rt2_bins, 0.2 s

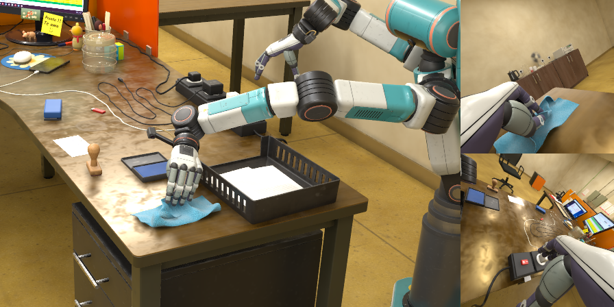R 546 80 171, 0 0 -100, 100 0 0, 93, tips 15 -10 122, 21 103 119, 4 105 123, -13 105 119, -28 101 98. L 671 622 31, 4 52 -85, 40 -79 -46, 0, tips 17 -46 121, 21 -60 122, 4 -50 124, -13 -49 119, -28 -51 106. Camera 167 2120 858, 22 -89 -41, -96 -26 5

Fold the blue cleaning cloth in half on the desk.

0 128 128 128 128 128 128 0 128 128 128 128 128 128 128 128 128 128 128 128 128 128 128 128 128 128 128 128 128 255 127 134 129 129 126 128 127 124 129 128 124 129 127 124 129
